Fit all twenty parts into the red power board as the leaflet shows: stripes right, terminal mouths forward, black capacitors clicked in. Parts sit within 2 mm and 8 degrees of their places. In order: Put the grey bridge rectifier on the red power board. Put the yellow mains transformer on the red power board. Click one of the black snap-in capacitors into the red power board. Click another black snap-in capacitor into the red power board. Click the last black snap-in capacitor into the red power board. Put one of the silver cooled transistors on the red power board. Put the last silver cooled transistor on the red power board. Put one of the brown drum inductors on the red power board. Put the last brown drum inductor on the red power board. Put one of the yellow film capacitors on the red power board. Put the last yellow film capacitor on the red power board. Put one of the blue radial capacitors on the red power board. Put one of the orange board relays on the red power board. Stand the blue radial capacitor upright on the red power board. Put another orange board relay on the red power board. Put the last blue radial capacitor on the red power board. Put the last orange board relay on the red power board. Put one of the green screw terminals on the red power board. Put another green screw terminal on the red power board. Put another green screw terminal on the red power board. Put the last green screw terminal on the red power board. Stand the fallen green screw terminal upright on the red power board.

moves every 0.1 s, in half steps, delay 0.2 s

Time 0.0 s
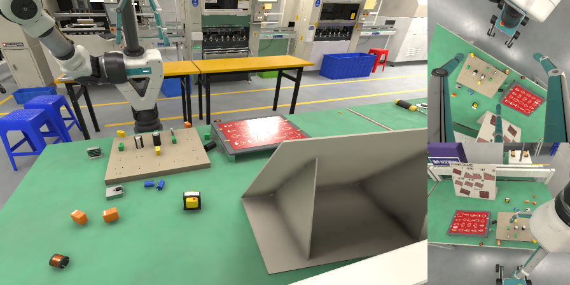C532 R445522448500600501596500529175t500404700i583548700m417548700e374493412

R502498503
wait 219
B498506500
B495516500
B492529500
B490540500
B487549500
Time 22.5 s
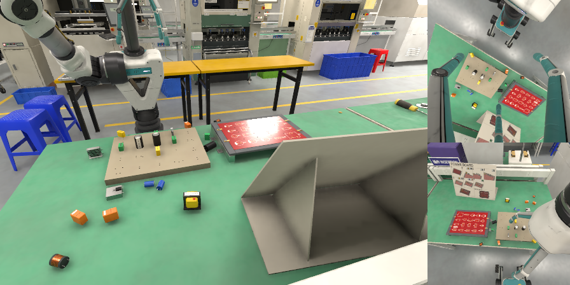C532 R446522449501600501596499529175t500404700i583548700m417548700e376493414

B484556500
B483560500
B482562500
B482562500
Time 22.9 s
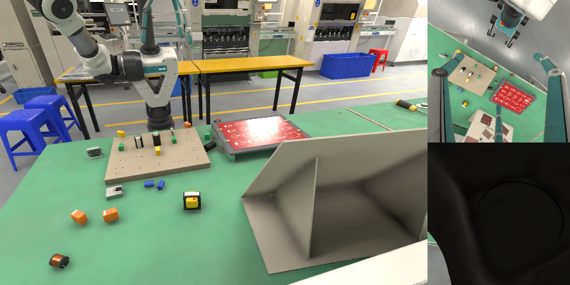C532 R466522460500600501596500529175t500404700i583548700m417548700e396492426

B483561500
B485557500
B486550500
B488542500
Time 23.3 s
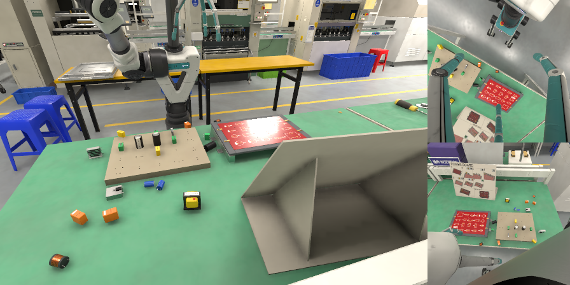C532 R489522476500600500596500529175t500404700i583548700m417548700e418492440

B491532500
B494520500
B497509500
hold
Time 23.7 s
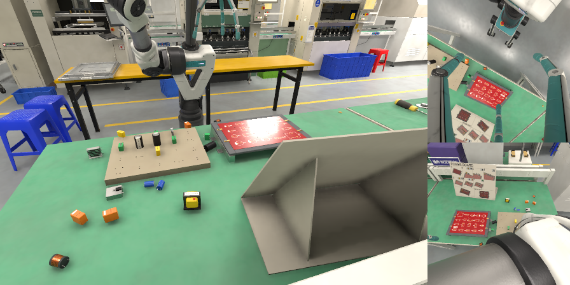C532 R506522486500600500596500529175t500404700i583548700m417548700e433493450

R490498500
hold
hold
hold
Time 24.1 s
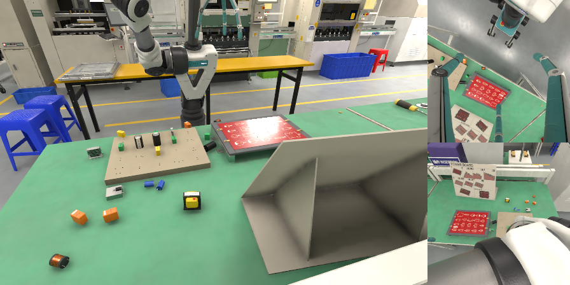C532 R506522487500600501596500529175t500404700i583548700m417548700e434493452

R493494488t500505500i496498500m504498500e482500499 B500500500
R482490469t500510500i491495500m509495500e461496501
R460488438t500512500i490494500m510494500e426494504
R443488413t500511500i491494500m509494500e408496506
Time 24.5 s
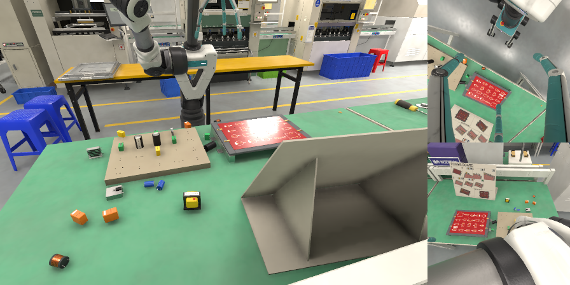C532 R506522487500600501596500529175t500405700i582547700m418547700e434493452

R430490390t500511500i490495500m509495500e391498510
R419492376t500511500i490495500m510495500e387498518
R416494368498502501500t500511500i490495500m510495500e391500523
R414500365t500511500i491494500m509494500e403502524
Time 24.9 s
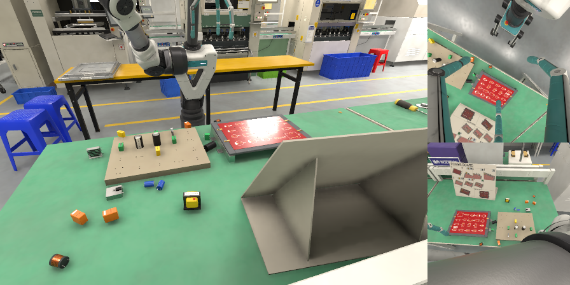C532 R499521474500600501596500529146t500421700i569540700m431540700e421491453

R415510364t500511500i491494500m509494500e415512515
R418526367t500511500i490494500m510494500e424526504
R423554375t500511500i490494500m510495500e431546486
R430582388498502501500t500511500i490494500m510495500e434564474
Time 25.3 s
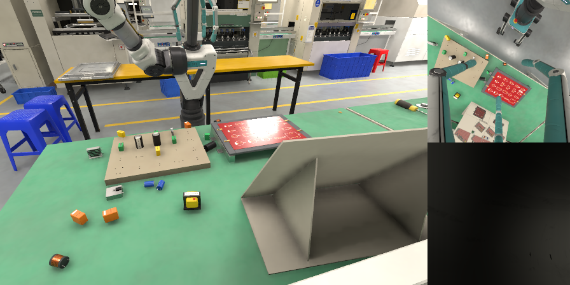C532 R485521452500600501596500529118t500435700i557533700m443533700e405491456

R443612408t500512500i490494500m510494500e435580466
R453630425t500512500i490494500m510494500e438582469
R466644443t500512500i490494500m510494500e440584472
R474652457t500512500i489494500m510494500e447584475
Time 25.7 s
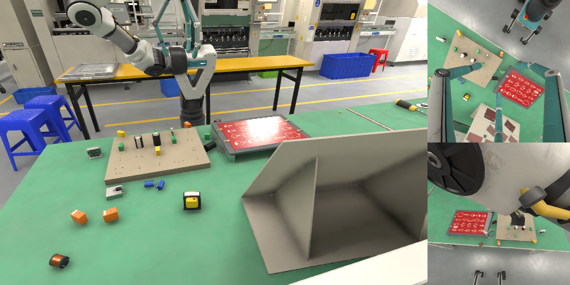C532 R473532432500600502596500528089t500450700i544525700m455526700e394499453

R480656470498502501500t500511500i489494500m511494500e452582478
R485658479t500506500i495498500m505497500e454582481
R489654485t500503500i496498500m505497500e463576483
R493646490t500508498i491495498m509495498e467572485
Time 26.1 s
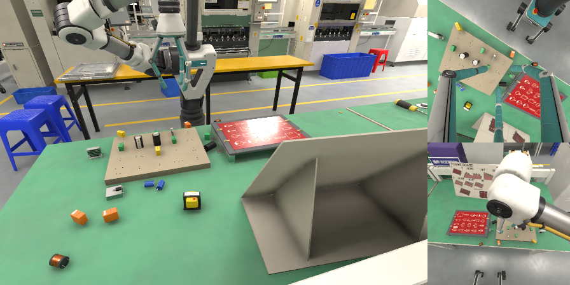C532 R468556424500600501596500528059t500466700i531518700m468518700e386512449

R496630495t500501500i498499500m502499500e475560489
R499612498t500499500
R500586500
R500564503
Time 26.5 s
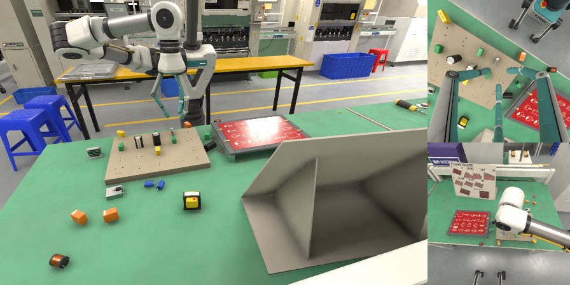C532 R467581421499600501596501527042t500473699i523514699m476514699e381523447

R502538503
hold
R502504503
hold
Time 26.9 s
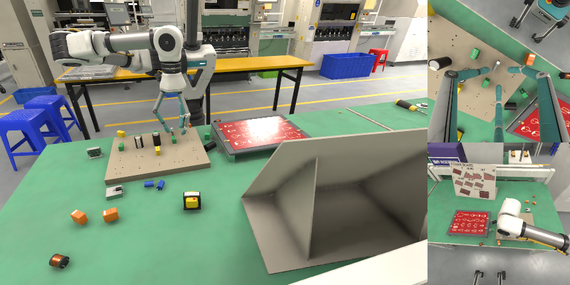C532 R466593421499600501596501527049t500469699i527516700m473516700e379529445

hold
R501498502
hold
R502496503
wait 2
R494510505499502498500t500506500i495497500m505497500
R485524506498502497500t500511500i490494500m510494500
R485530506t500512500i489493500m511494500
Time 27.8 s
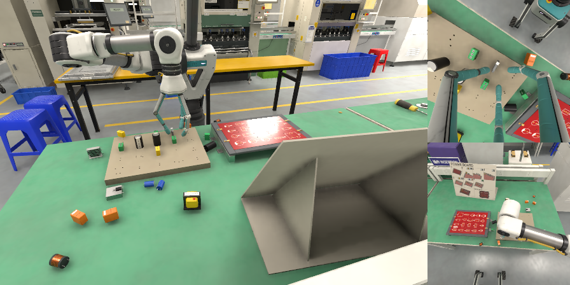C532 R467594421499600501596500527050t500469699i527516700m473516700e379529445

R491526504t500512500i489493500m511494500
R497520502t500512500i490494500m511494500
R498522501t500504499i495496499m506497498
Rt500505498i494496497m507496497
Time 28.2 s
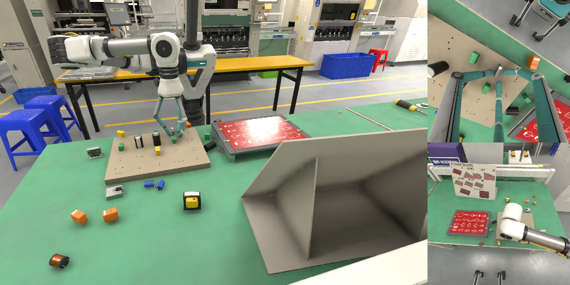C532 R465597421501600499597499526024t500482699i516510699m484510700e376531446

Rt500503498
R502520503t500506499i494496498m505496498
hold
R505516504
